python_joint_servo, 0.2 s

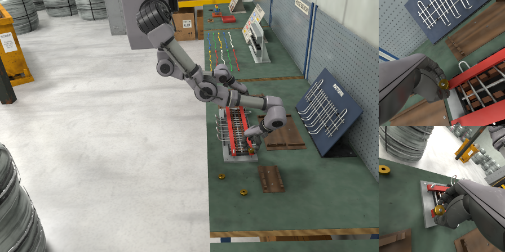R joints 27 1 50 24 -106 -141, 420 -236 60, 0 1 -100, -78 62 0, 25, tips 15 27 125, 22 68 125, 5 65 126, -11 40 66, -27 37 59. L joints -8 -7 90 -9 -44 3, 426 228 59, 0 0 -100, -100 -4 0, 25, tips 15 -26 125, 22 -68 125, 5 -65 126, -11 -40 66, -27 -38 59. Torso joints 709. Base. Camera 213 -1456 955, -5 85 -52, 100 1 -7
right.servo_j([0.472, 0.017, 0.870, 0.417, -1.855, -2.469])
right.gripper.move(0.025)
right.move_thumb(0.015, 0.027, 0.125)
right.move_index(0.022, 0.068, 0.125)
right.move_middle(0.005, 0.065, 0.126)
right.move_ring(-0.011, 0.040, 0.066)
right.move_little(-0.027, 0.037, 0.059)
left.servo_j([-0.148, -0.124, 1.566, -0.160, -0.770, 0.058])
left.gripper.move(0.025)
left.move_thumb(0.015, -0.026, 0.125)
left.move_index(0.022, -0.068, 0.125)
left.move_middle(0.005, -0.065, 0.126)
left.move_ring(-0.011, -0.040, 0.066)
left.move_little(-0.027, -0.038, 0.059)
torso.move(0.709)
base.move(0.000, 0.000, 0.000)

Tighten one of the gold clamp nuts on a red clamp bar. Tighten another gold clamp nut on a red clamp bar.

right.servo_j([0.471, 0.017, 0.869, 0.415, -1.854, -2.466])
right.gripper.move(0.009)
right.move_thumb(0.016, 0.037, 0.122)
right.move_index(0.022, 0.062, 0.124)
right.move_middle(0.005, 0.061, 0.124)
right.move_ring(-0.011, 0.040, 0.063)
right.move_little(-0.027, 0.037, 0.056)
left.servo_j([-0.149, -0.125, 1.566, -0.160, -0.770, 0.057])
left.gripper.move(0.008)
left.move_thumb(0.016, -0.038, 0.122)
left.move_index(0.021, -0.059, 0.124)
left.move_middle(0.005, -0.059, 0.123)
left.move_ring(-0.011, -0.040, 0.063)
left.move_little(-0.027, -0.038, 0.056)
